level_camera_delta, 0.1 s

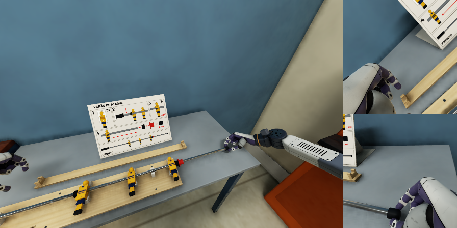R 321 524 423, -66 72 -21, -30 0 95, 7, tips 15 31 124, 16 62 125, 7 44 63, -10 41 56, -22 42 51. L -528 398 194, 0 100 0, 14 0 -99, 32, tips 15 -14 124, 15 -79 125, 6 -43 74, -10 -41 66, -21 -39 60. Base. Camera 572, 0 57 82, 100 0 0

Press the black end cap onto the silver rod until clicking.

R498500499500500500497t500501500i500499500m500499501r500499501l500499501 L500500500500500500499t500500500i500500500m500500499r500500500l500500500 B500500500
